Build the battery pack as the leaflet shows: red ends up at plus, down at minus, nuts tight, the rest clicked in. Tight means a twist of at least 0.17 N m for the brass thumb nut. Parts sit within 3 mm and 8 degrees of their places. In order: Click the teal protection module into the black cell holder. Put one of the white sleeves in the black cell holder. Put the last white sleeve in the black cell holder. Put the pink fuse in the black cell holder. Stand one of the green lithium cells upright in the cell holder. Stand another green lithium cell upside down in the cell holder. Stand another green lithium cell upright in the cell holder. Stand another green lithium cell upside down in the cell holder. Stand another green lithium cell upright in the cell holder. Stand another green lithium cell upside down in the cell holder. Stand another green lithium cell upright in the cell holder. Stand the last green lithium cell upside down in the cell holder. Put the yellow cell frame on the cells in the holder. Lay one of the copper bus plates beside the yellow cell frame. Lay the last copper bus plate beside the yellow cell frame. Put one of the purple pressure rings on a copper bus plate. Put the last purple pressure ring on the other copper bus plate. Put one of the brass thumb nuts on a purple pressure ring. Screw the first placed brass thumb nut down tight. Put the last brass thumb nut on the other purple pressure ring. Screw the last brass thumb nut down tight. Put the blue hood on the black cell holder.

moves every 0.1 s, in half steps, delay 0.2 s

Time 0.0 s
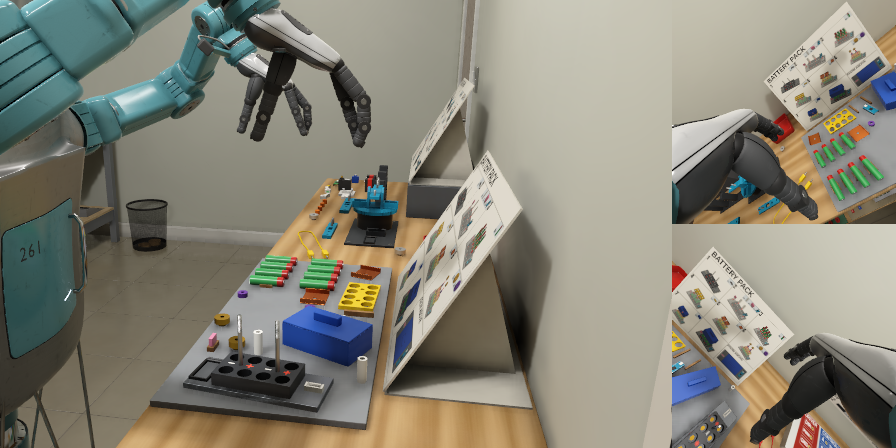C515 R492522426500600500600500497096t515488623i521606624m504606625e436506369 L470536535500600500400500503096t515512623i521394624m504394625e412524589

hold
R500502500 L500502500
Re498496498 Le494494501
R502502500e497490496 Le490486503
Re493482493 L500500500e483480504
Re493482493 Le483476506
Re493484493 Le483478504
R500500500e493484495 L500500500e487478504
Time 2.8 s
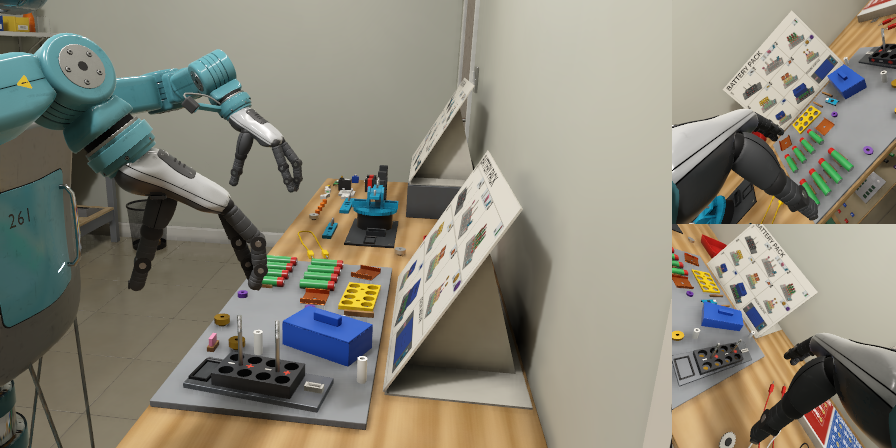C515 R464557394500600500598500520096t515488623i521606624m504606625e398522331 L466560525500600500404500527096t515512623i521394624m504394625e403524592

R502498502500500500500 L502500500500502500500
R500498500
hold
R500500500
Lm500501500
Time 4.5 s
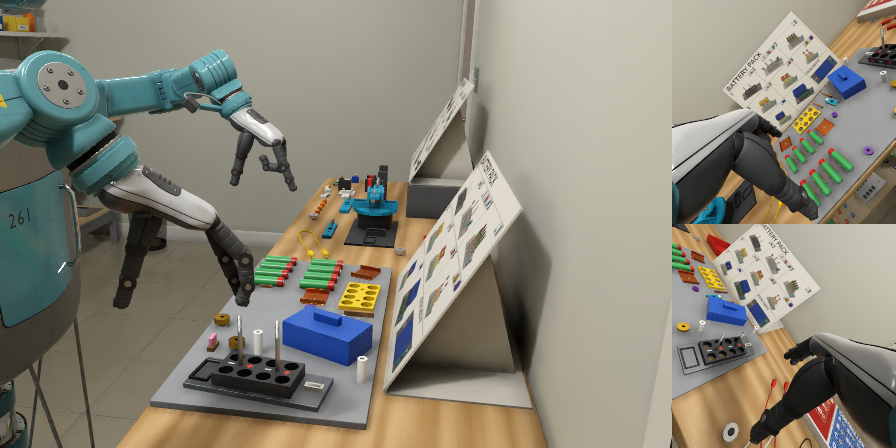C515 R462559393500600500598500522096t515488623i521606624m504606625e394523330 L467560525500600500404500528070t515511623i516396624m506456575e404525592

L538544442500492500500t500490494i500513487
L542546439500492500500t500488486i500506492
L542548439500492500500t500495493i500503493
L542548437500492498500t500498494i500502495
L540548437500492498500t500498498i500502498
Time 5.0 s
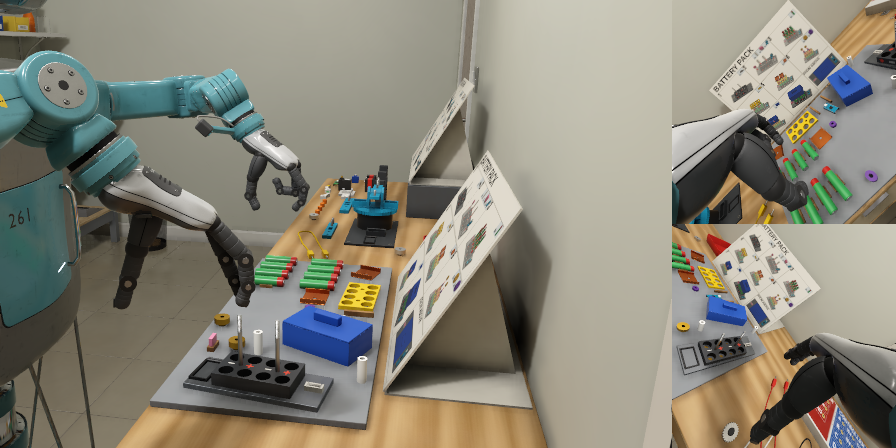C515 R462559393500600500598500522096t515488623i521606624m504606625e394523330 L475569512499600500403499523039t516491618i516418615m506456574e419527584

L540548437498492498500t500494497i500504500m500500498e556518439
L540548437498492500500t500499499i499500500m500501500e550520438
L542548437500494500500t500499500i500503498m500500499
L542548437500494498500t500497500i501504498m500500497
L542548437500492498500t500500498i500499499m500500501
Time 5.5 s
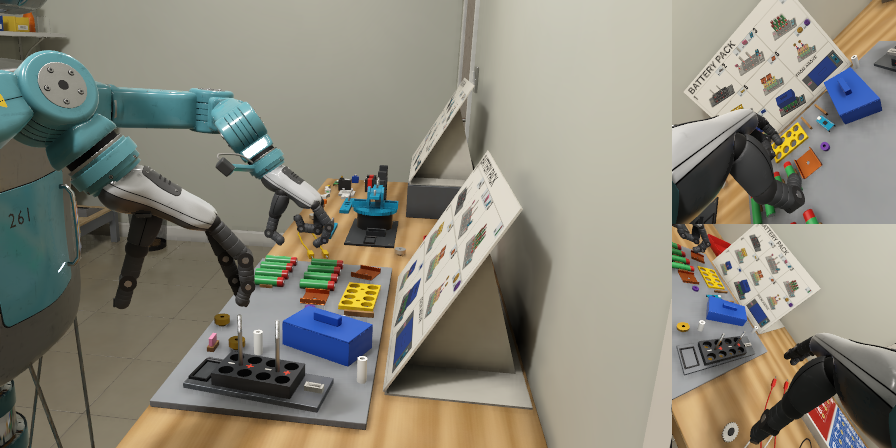C515 R462559393500600500598500522096t515488623i521606624m504606625e394523330 L486582496499600500401499515032t516485612i515421612m506456573e435533568

L540546441500492498500t500502498m500500502
L537544444500492498500t500502498
L528532457t500501499
L513516479
hold
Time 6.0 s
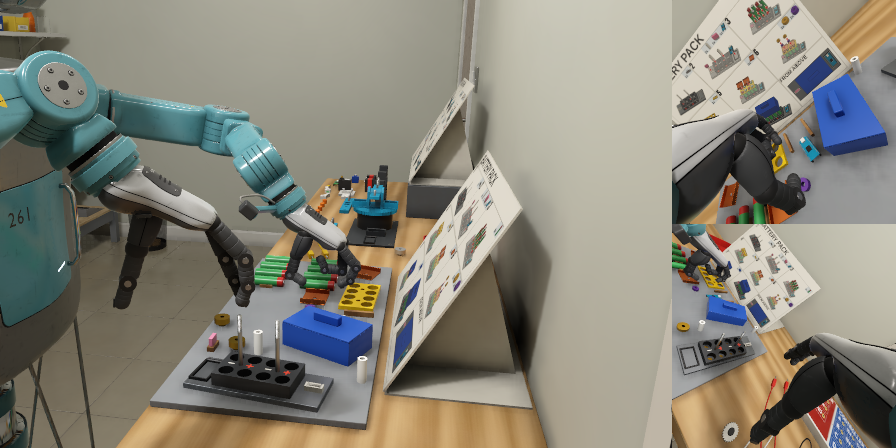C515 R462559393500600500598500522096t515488623i521606624m504606625e394523330 L497594480500600501400500509033t515486610i515420611m506456574e444540550

hold
hold
hold
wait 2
L507522493
L514542486498500502500e505516478
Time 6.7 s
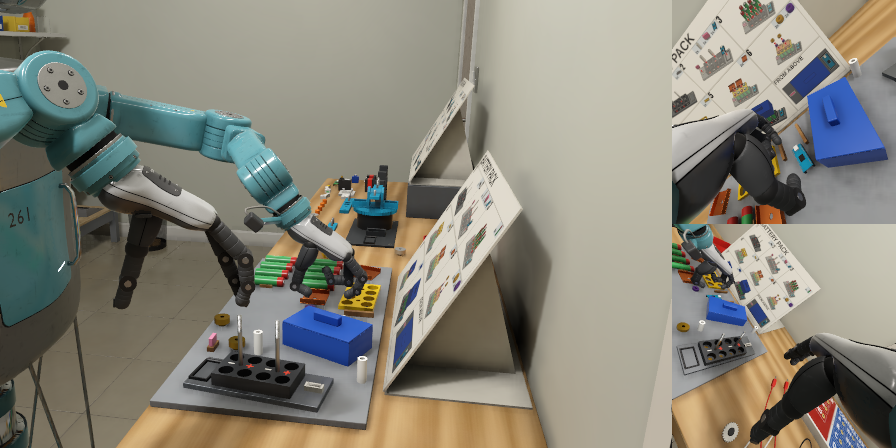C515 R462559393500600500598500522096t515488623i521606624m504606625e394523330 L498596477500600500400500508033t516486610i515420611m506456574e445542547

L510546485
L505536493
L502526498
L500518498
L500510498
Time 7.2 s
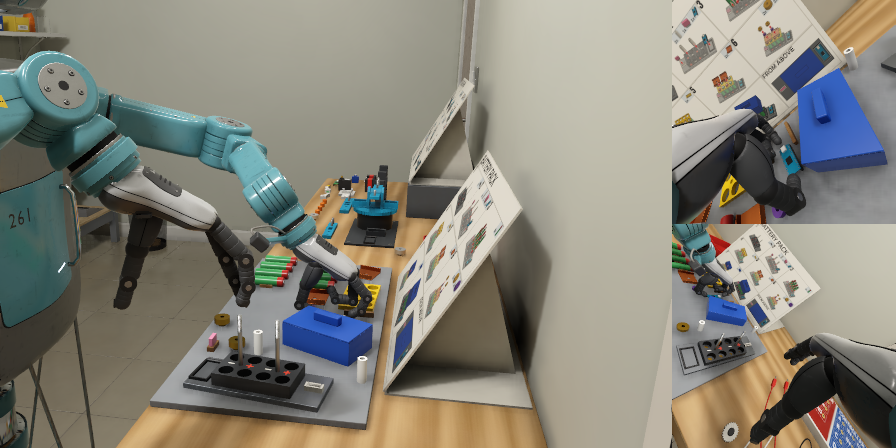C515 R462559393500600500598500522096t515488623i521606624m504606625e394523330 L500604475499600500400499508033t516486610i515420611m506456574e446545543

Li500499500
hold
Lt501496497i501504497
hold
Lt501495498i501505499
Lt501495499i501505500
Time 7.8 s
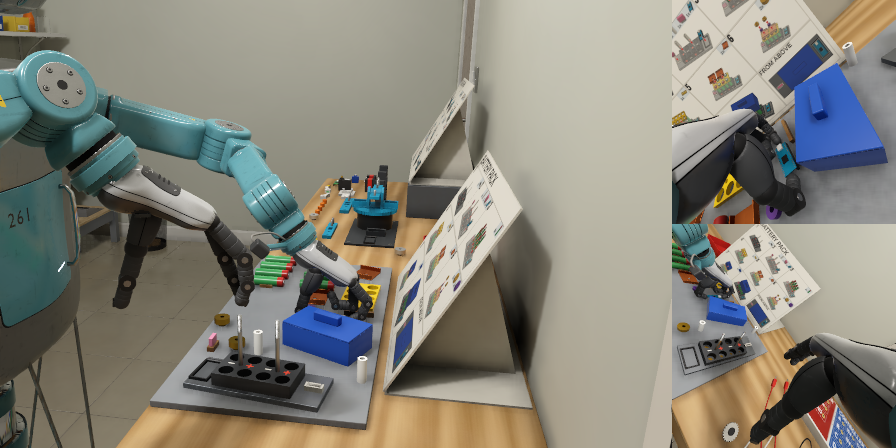C515 R462559393500600500598500522096t515488623i521606624m504606625e394523330 L501606475500600499400500508032t515486609i516421609m506456574e445547543

Lt501495500
Lt500500499i500501500
Lt499498499i500502499m500500499
Lt500496499i501505499m500500497
L500496502t500495499i501506498
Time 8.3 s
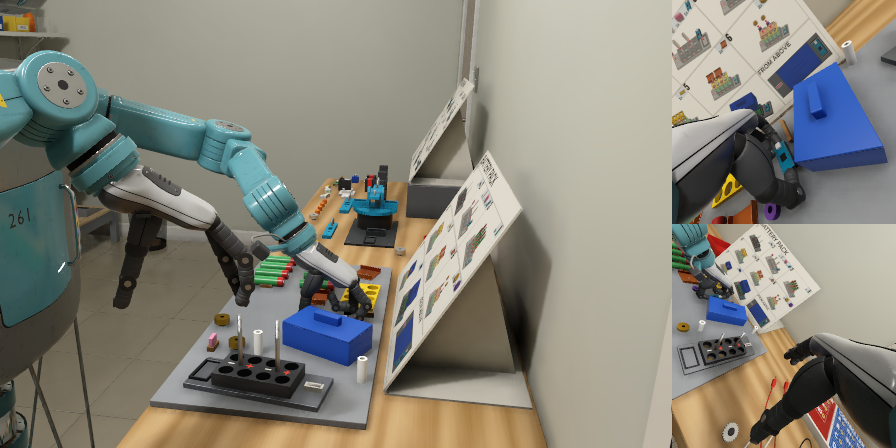C515 R462559393500600500598500522096t515488623i521606624m504606625e394523330 L501607475500600499400500508025t517481607i516425608m506456574e445547543

L500484502m500500497
L497460496500504500500t500494499m500500497
L491436489500510500500m500500497
L484428482500520500500m500500497e507458511
L477434475500530500500t501495499m500500497
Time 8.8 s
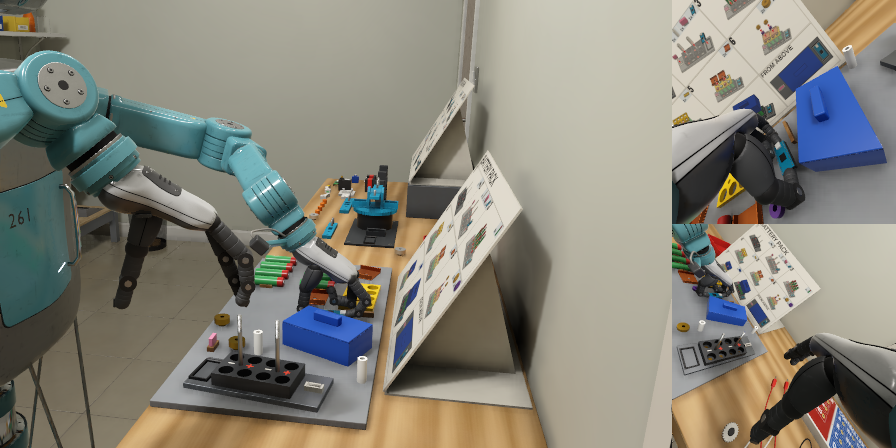C515 R462559393500600500598500522096t515488623i521606624m504606625e394523330 L500603474499600500400500509024t516480606i517426607m506456570e445545544

L472446470500536500500
L468456468500538500500m500500497
L468464468500538500500
L470470468500538500500m500500497
L470474468500538500500
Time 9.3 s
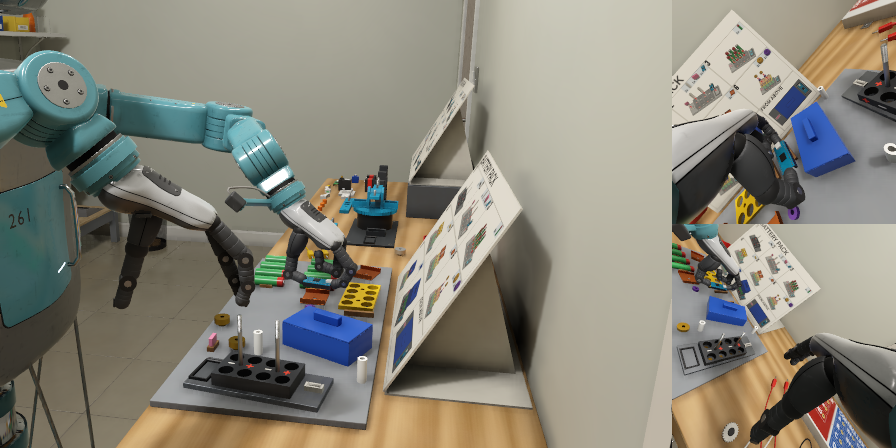C515 R462559393500600500598500522096t515488623i521606624m504606625e394523330 L494588468500600500406500535024t516480606i517426607m506456566e446537546

L470478466500538502500
L470480466500538502500m500499499e503484494
L470482466498538500500
L468486468498538500500
L468488468500538500500
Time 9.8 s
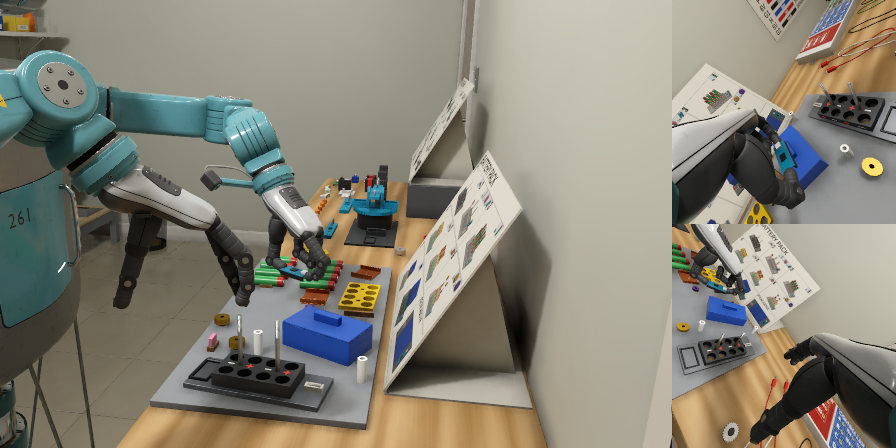C515 R462559393500600500598500522096t515488623i521606624m504606625e394523330 L486581459500600500424500564024t516480606i517426607m506456563e447533545

L470490468500536500500
L470492466500536500500
L468496466500538502500
L468498468500538502500
L470500468498538500500
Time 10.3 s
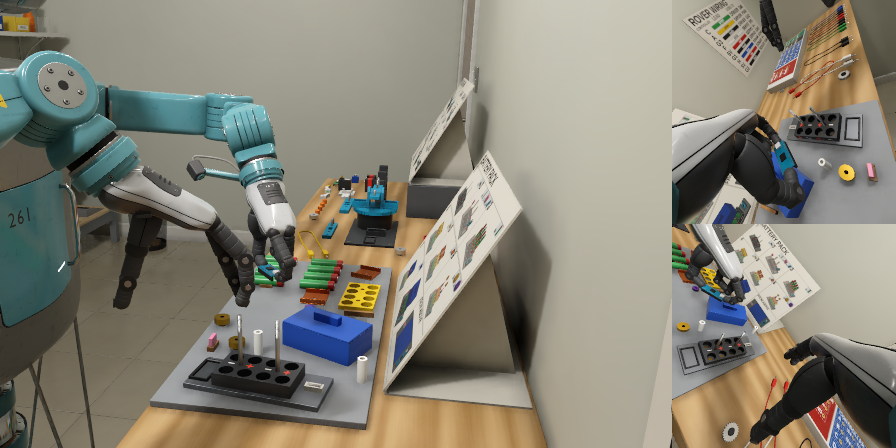C515 R462559393500600500598500522096t515488623i521606624m504606625e394523330 L478578451500600500449500586024t516480606i517426607m506455563e448532542

L470504468498538500500
L470508468500538500500e506504470
L468512468500538500500
L468516466500538500500
L468524468500538500500
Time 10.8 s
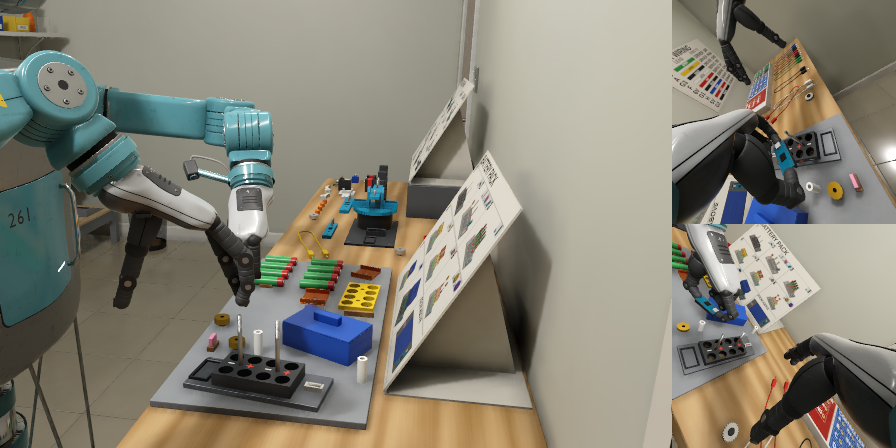C515 R462559393500600500598500522096t515488623i521606624m504606625e394523330 L469578442500600499482501598024t516480606i517426607m506455563e449534536

L470536468500536500500
L470552468500536500500
L473566472500532500500
L480580479500522500500
L489568489500512500500
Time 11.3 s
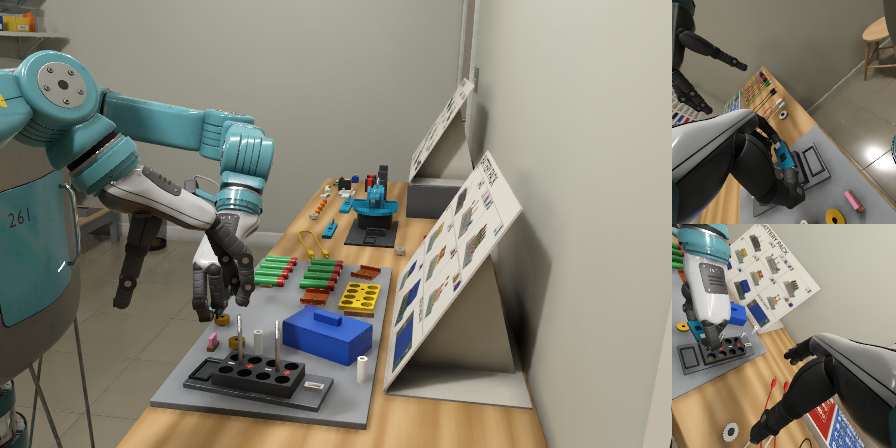C515 R462559393500600500598500522096t515488623i521606624m504606625e394523330 L461586433500600500516500599024t516480606i517426607m506455563e450540526

L497534496
L500508500
hold
hold
hold
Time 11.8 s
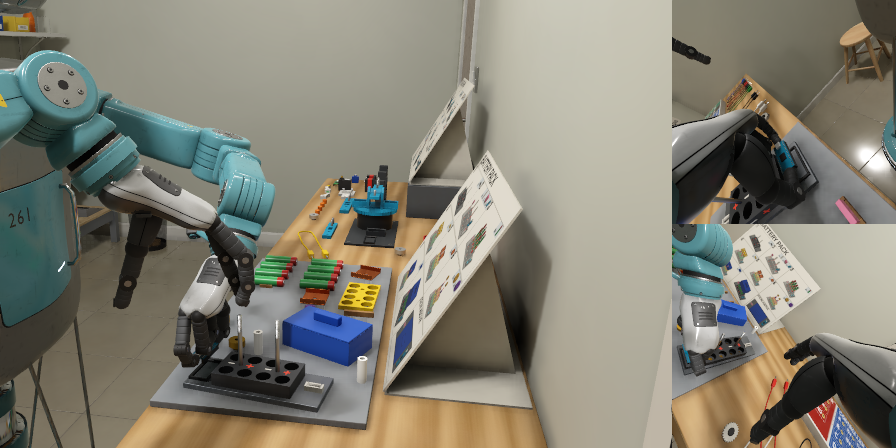C515 R462559393500600500598500522096t515488623i521606624m504606625e394523330 L458599430500600500527500596024t516480606i517426607m506455563e448548521

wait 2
L502514500500502502500
L504526501e499508494
L502528500
L502518500
L500510500
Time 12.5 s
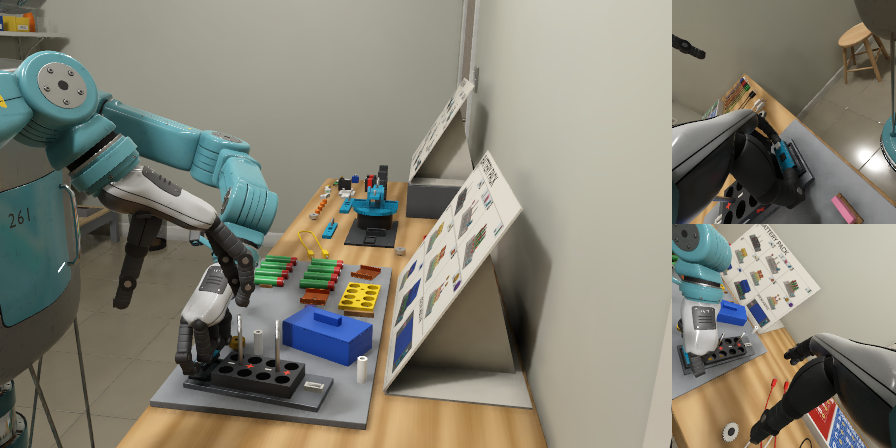C515 R462560393500600500598500522096t515488623i521606624m504606625e394523330 L459603431499600500527501596024t516480606i517426607m506455563e448549521

Lt500496499i500504499
Lt500499500i500501500
Lt500501500i500499500
Lt499501500i500499500
Lt499502501i500498500
Lt499503502i500498500
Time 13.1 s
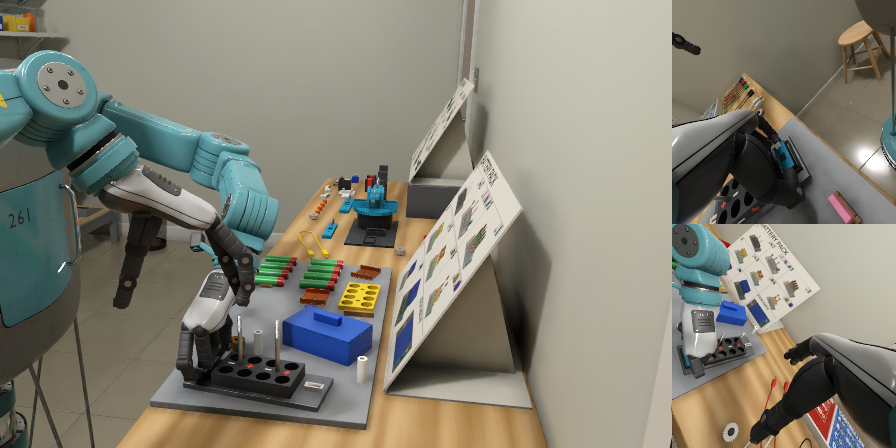C515 R462559393500600500598500522096t515488623i521606624m504606625e394523330 L459604431499600499527501596025t516481606i516425607m506455563e447550521

L500502500t500504502i500497501
Lt500504503
Lt500505503i500499501
hold
Lt500505502
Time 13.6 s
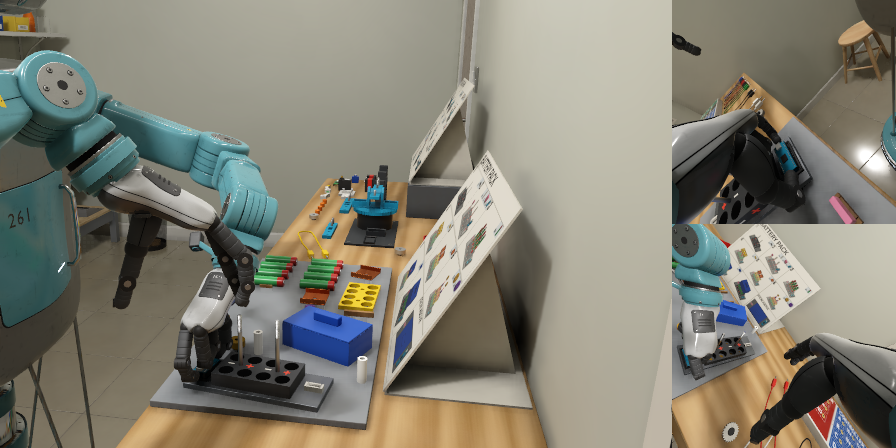C515 R462559393500600500598500522096t515488623i521606624m504606625e394523330 L459604430499600499527501596029t516483607i516421608m506455563e447550521

hold
L501504504
L503492504t501505502
L505476505t501505502
L510464503500500500500t500501500m500501502
L514464504500500498500t499498499i499500501m500501506
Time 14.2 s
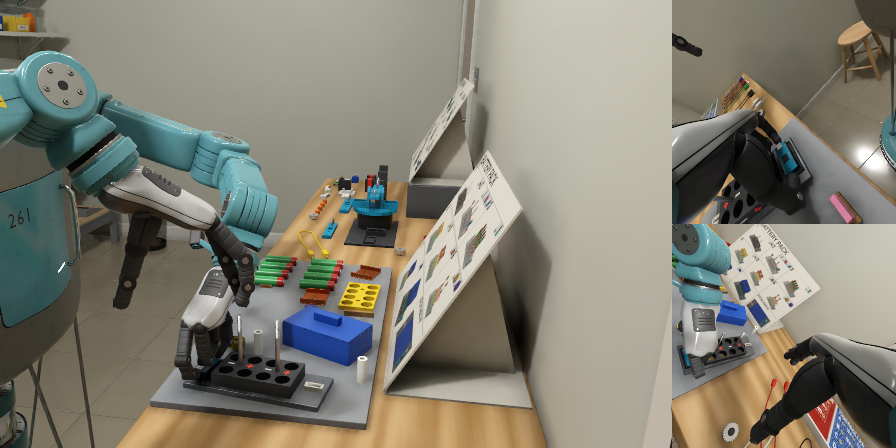C515 R462560393500600500598500522096t515488623i521606624m504606625e394523330 L459602431499600500527500596034t516487610i516421608m506455563e448549521

L510478503t499498498m500500507
L504490501m500500506
L500498500m500500506
Lt501497498i501502498
Lt501495498i501504498m500500503
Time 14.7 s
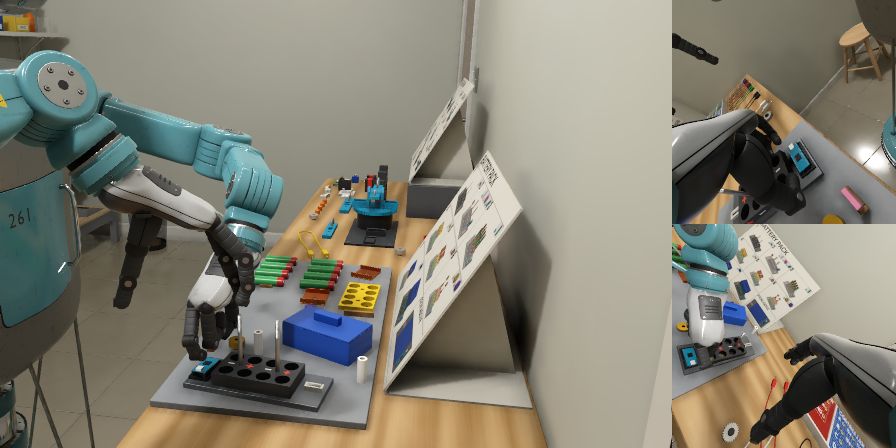C515 R462559393500600500598500522096t515488623i521606624m504606625e394523330 L461596431500600500527500596032t515486608i516421609m506456570e449546521

Li501504499
Lt500495500i500505500
Li500505500
Lt501497500i501505500
Lt501498500i501505500
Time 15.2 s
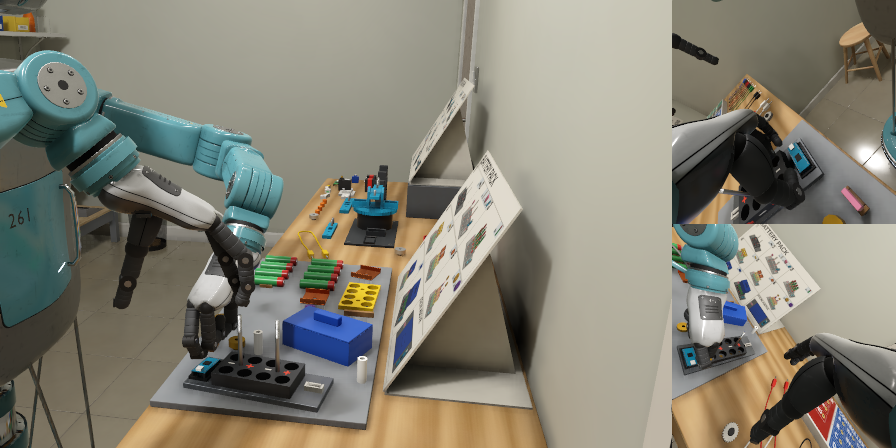C515 R462559393500600500598500522096t515488623i521606624m504606625e394523330 L461596431500600500527500596023t516480607i516427608m506456574e449546521

Lt501498500i501505500
Lt500498500i500505500
Lt500497500i500505500
Lt500496499i500505500
Lt501496500i501505500
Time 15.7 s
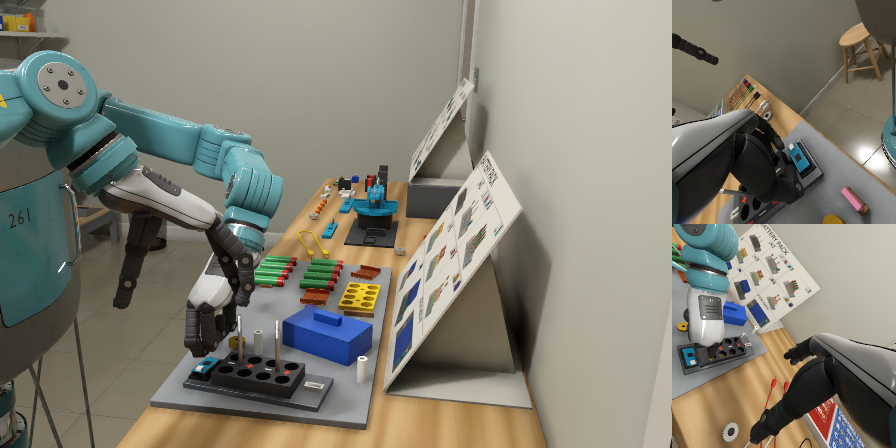C515 R462559393500600500598500522096t515488623i521606624m504606625e394523330 L461596431500600500527500596015t517476607i518435608m506456574e449546521

Lt501496500i501505500
Lt501496500i501505500
Lt500496500i500505500
Lt500496500i500505500
Lt500496500i501505500
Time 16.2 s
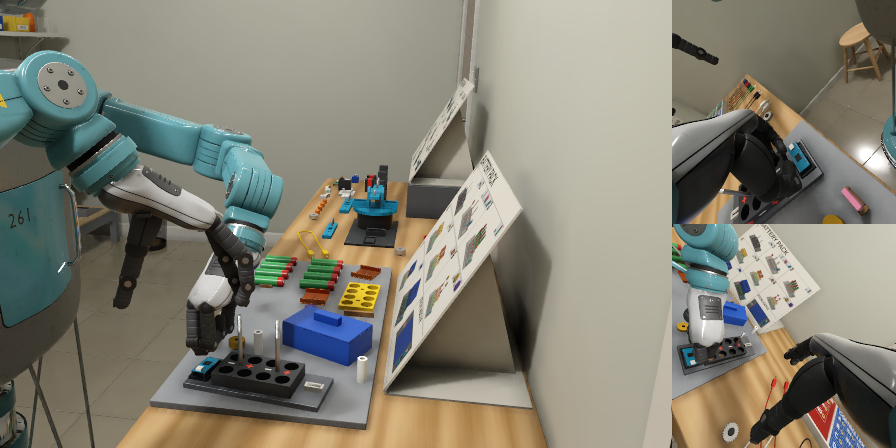C515 R462559393500600500598500522096t515488623i521606624m504606625e394523330 L461596431500600500527500596005t518470606i519442608m506456574e449546521

Lt500496500i501505500
Lt500496500
Lt500496500
Lt500496500
Lt500496500
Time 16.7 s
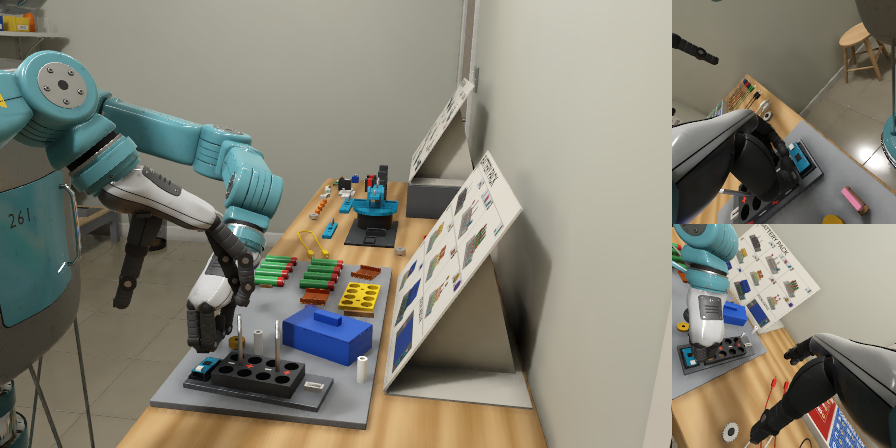C515 R462559393500600500598500522096t515488623i521606624m504606625e394523330 L461596431500600500527500596000t518464607i520449608m506456574e449546521

Lt500495500
Lt500499499i500501499
Lt500498498i500503498m500500498
Lm500500497
L496506499m500500497
L490518497m500500497
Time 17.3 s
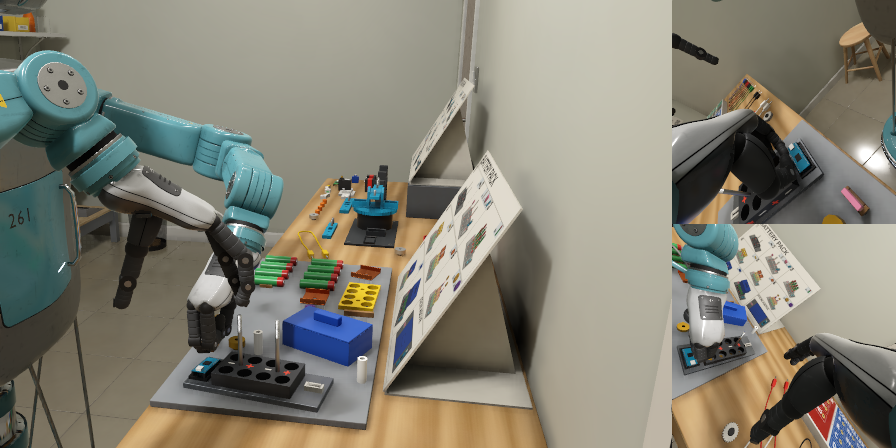C515 R462559393500600500598500522096t515488623i521606624m504606625e394523330 L461596431500600500527500596000t517460607i519449608m506456573e449546521

L488528497m500500497
L490528497
L494526499
L498524500
L500528502i500501500
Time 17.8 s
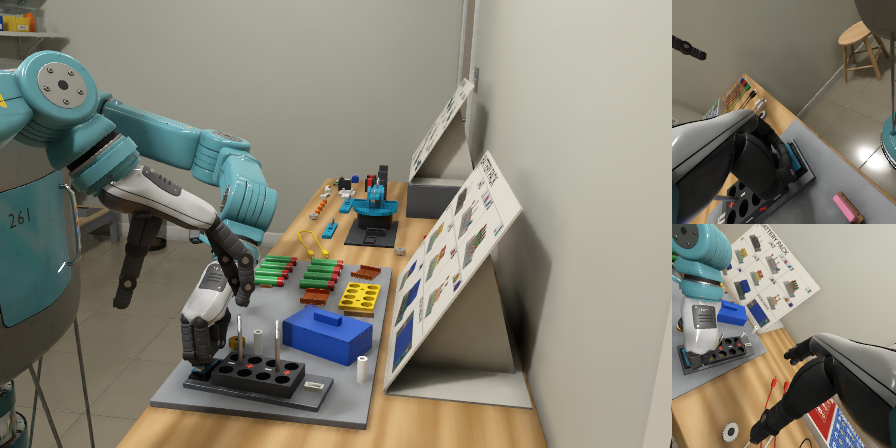C515 R462559393500600500598500522096t515488623i521606624m504606625e394523330 L459602431500600500527500596000t517461606i519449607m506456569e448548521

L499534504t500498499
L499538504
Lt500498499i500499500
L499526506
L499506506t500498499e504486499
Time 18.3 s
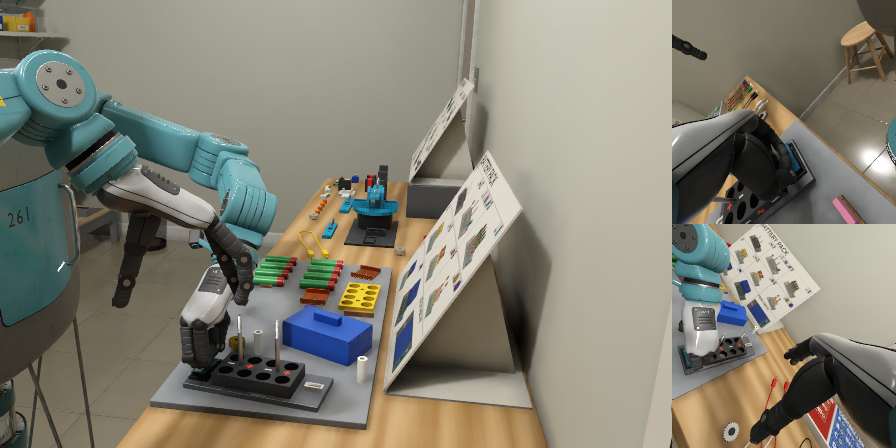C515 R462559393501600500598500522096t515488623i521606624m504606625e394523330 L459602430500600497527503596000t517462606i520451606m506456568e447550521

L503486504i500499501
L513468506
L516462504
hold
hold
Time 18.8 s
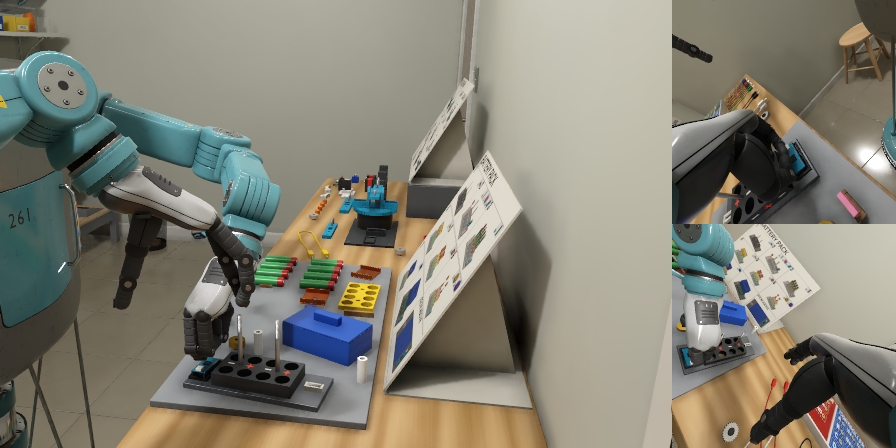C515 R462559393500600500598500522096t515488623i521606624m504606625e394523330 L461598431500600499527501596000t517461605i520449607m506456568e448547521

L500500500i500501500
hold
hold
Lt500498500
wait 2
L492512497i500502499
L486526496
L486530496
L492526499
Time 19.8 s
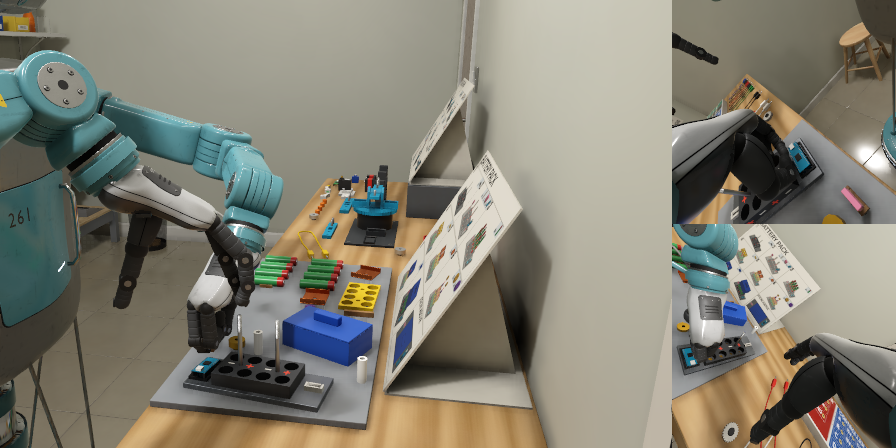C515 R462559393500600500598500522096t515488623i521606624m504606625e394523330 L461597431500600500527500596000t517461606i519449607m506456568e448546521

L496522499
L500520500
L500526502
L500532502
L499538504i500500501
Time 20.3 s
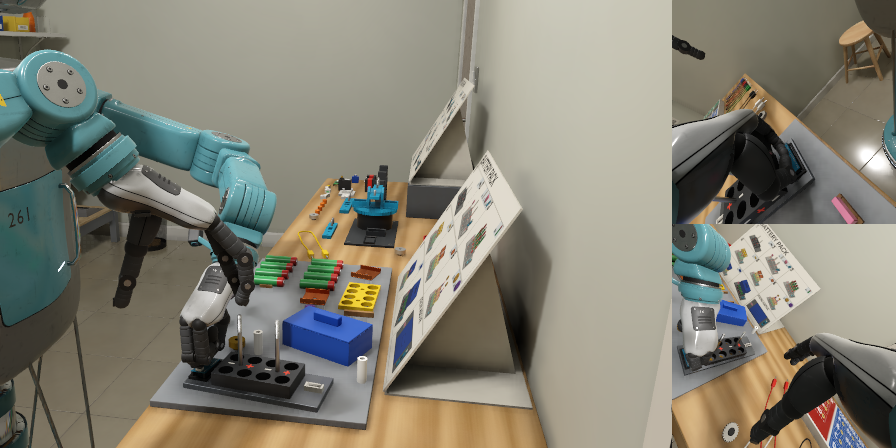C515 R462559393500600500598500522096t515488623i521606624m504606625e394523330 L459602430500600499527501596000t517461606i520450606m506456568e447549521

L499542504i500499501
L499542506
L499540506t500498499
L499528506t501491495i501505497
L499512506t503483491i503511493m500500499
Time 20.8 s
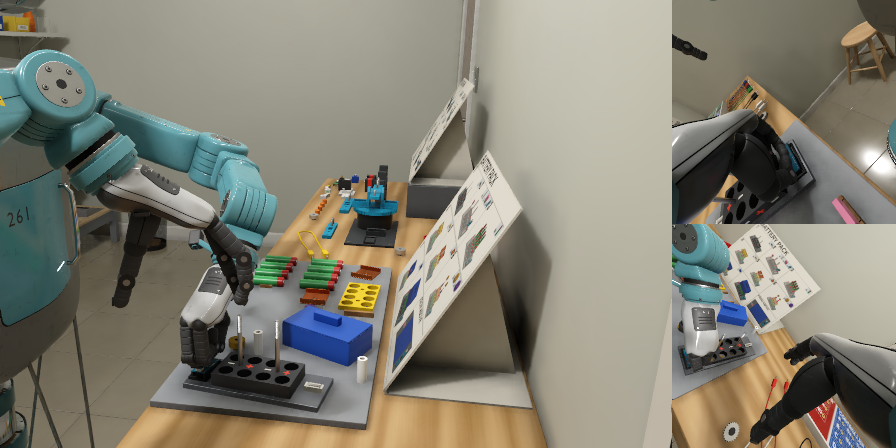C515 R462559393501600500598499522096t515488623i521606624m504606625e394523330 L459602430500600496527504596000t517462606i520451605m506456568e447550522

L501498504t503480488i503515490m500500497
L505484505
L512474503t503481488i504516488m500500497
L514468504t503481487i504517487m500499498e508470499
L510480501t502485490i503513490m500500497e506480499
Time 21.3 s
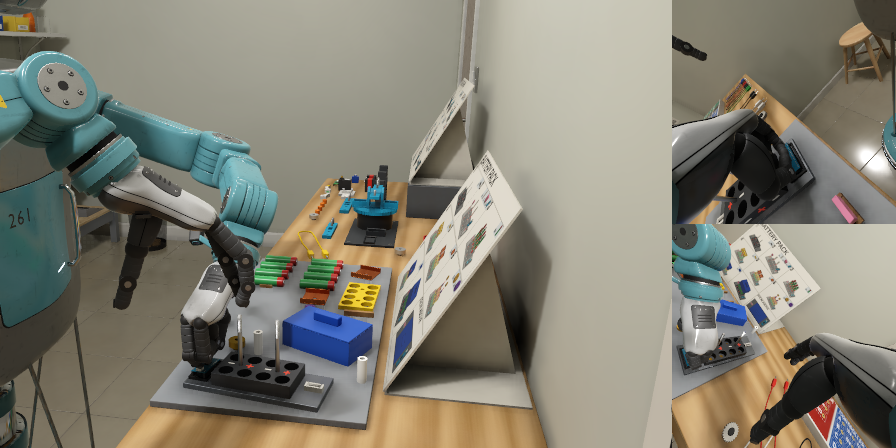C515 R462560393500600500598500522096t515488623i521606624m504606625e394523330 L459601431499600499527501596000t517460606i520450607m506456566e448549521

L506492501t502490493i502509493m500500497
Lt501494496i501505496m500499497
Lt501499498i501501499m500499497
Lt500501499i500499500m500499499
Li500499500m500500503
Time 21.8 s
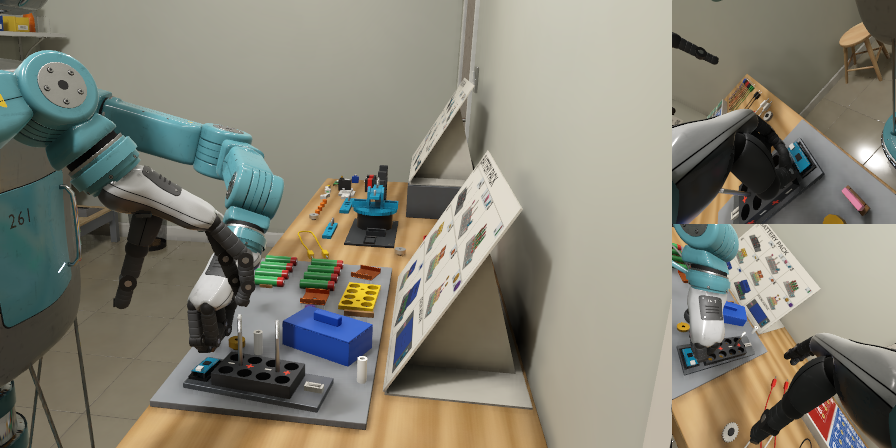C515 R462559393500600500598500522096t515488623i521606624m504606625e394523330 L461596431500600500527500596000t517460606i519450607m507456562e449545521

Li500499500m500501505
Lm500501505
Lt501493496i501507496m500501504
Lt502485491i503513491m500500502
Lt503484490i504514490m500499498
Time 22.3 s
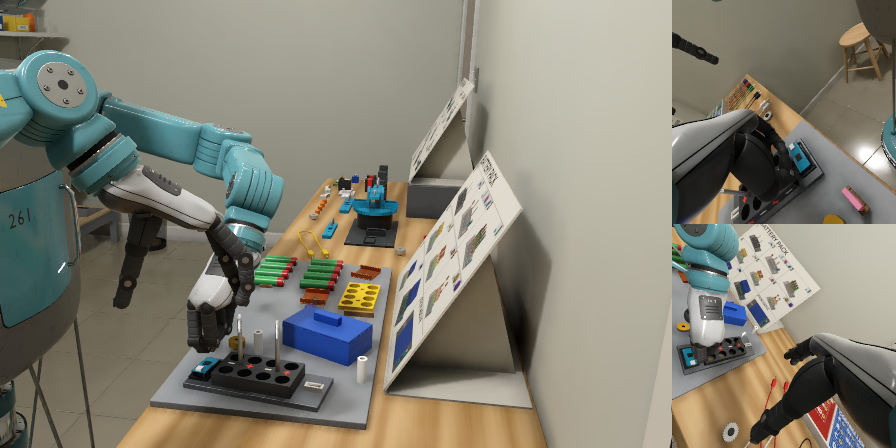C515 R462559393500600500598500522096t515488623i521606624m504606625e394523330 L461596431500600500527500596000t517461605i520448607m507456565e449545521

L496508499t502488493i503510494m500500497
L488520498t501493495i501506496m500500497
L486528498t501497498i501502499m500500497
L490528499t500502500i500498501
L494524499m500499500
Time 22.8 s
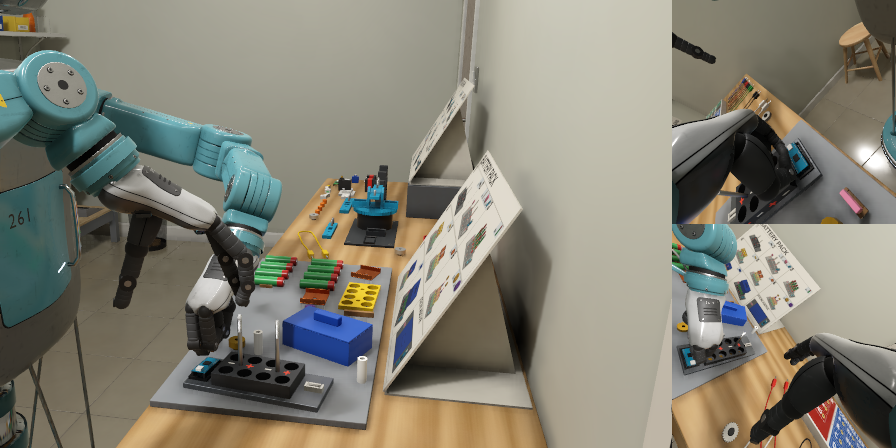C515 R462559393500600500598500522096t515488623i521606624m504606625e394523330 L460598431500600500527500596000t517460605i520450606m507456564e448546521

L496522498i499498501m500500503
L500524500m500501504
L502530502m500501504
L502538502
L501544504m500500502
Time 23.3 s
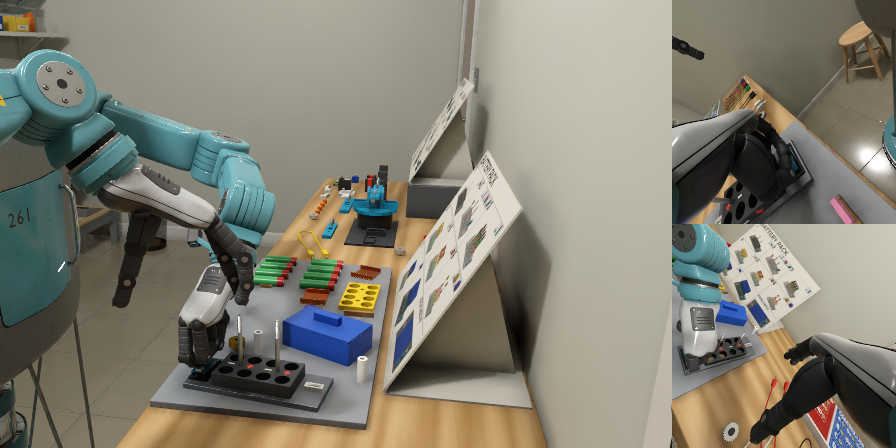C515 R462559393501600500598499522096t515488623i521606624m504606625e394523330 L458602430500600498527502596000t517463605i520451605m507456565e448549521

L501546504
L503546506
L504502499500500500500
hold
Lt500498500
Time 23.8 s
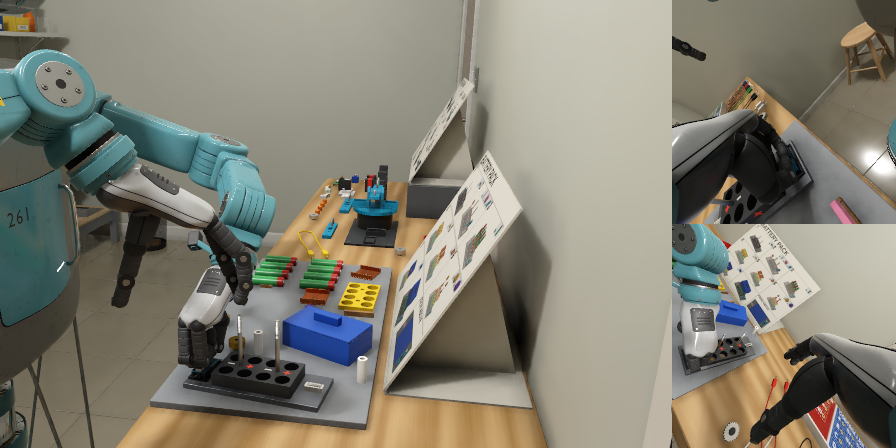C515 R462559393501600500598499522096t515488623i521606624m504606625e394523330 L458603430500600496528504596000t517464605i521452603m507456568e447551522

Li500498502
Li500499502
L500506500
L500504502
L500502502t501498500
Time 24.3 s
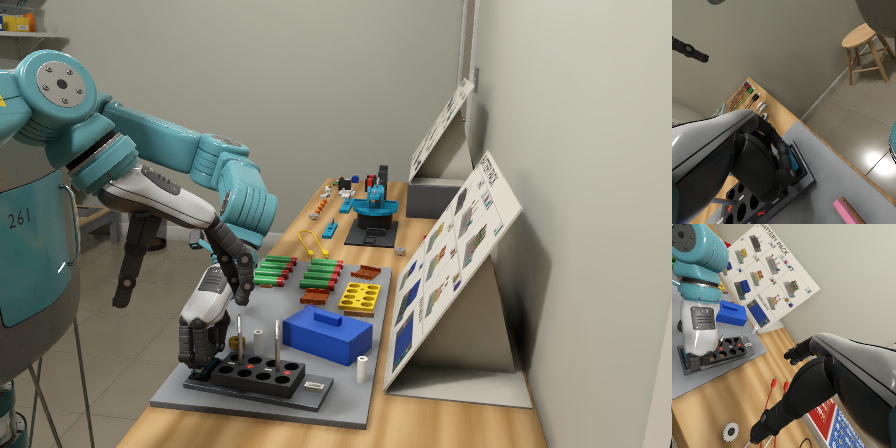C515 R462559393500600500598500522096t515488623i521606624m504606625e394523330 L459602430500600495527505596000t517462605i520450606m507456568e447551522

Li500500501
L500500502502500500500t501490495i501507496
L503492506504500501500t502489493i502509494m500500497
L507482509506500499500t501494497i501504498
L511474507506500499500t500499499i501500500m500500497
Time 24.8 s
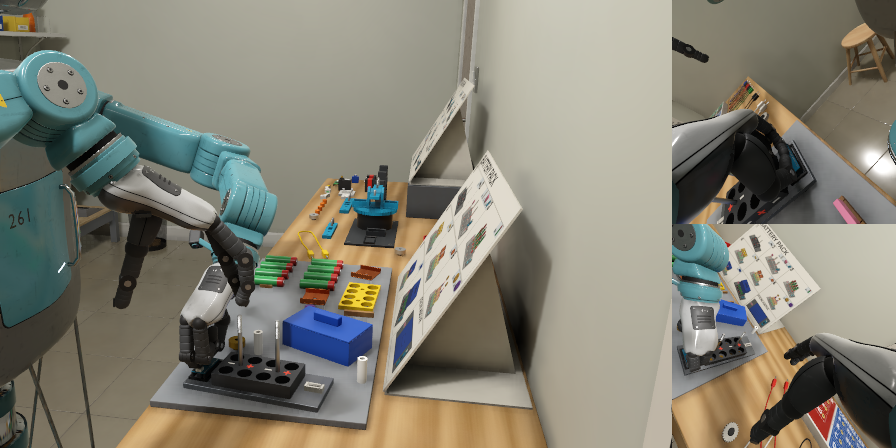C515 R462559393500600500598500522096t515488623i521606624m504606625e394523330 L459602430499600496527504596000t518461605i520450606m507456568e447550522

L512474503508500499500t500501500i500499501m500499498
L508484501i500499501m500499500
Lm500500502
Lt501495498i501503498m500501503
Lt502488493i502510493
